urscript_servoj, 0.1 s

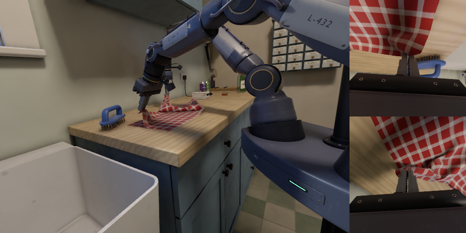R joints 46 28 -13 55 -3 79 -64, 354 -670 1020, 3 0 -100, -13 99 -1, 2. L joints -55 73 -3 44 -19 49 18, 504 -348 991, 39 -35 -85, 68 73 1, 2. Torso joints 501. Camera 474 313 1095, -15 -96 -23, -98 17 -8
servoj([0.7980, 0.4943, -0.2222, 0.9588, -0.0606, 1.3831, -1.1177]) # right
rq_move(249) # right
servoj([-0.9556, 1.2715, -0.0504, 0.7701, -0.3346, 0.8581, 0.3086]) # left
rq_move(249) # left
set_torso([0.501])

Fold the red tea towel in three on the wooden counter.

servoj([0.9010, 0.4612, -0.2469, 0.9447, -0.0063, 1.4060, -1.1171]) # right
rq_move(243) # right
servoj([-0.9652, 1.2172, -0.0561, 0.8553, -0.3383, 0.8125, 0.3285]) # left
rq_move(243) # left
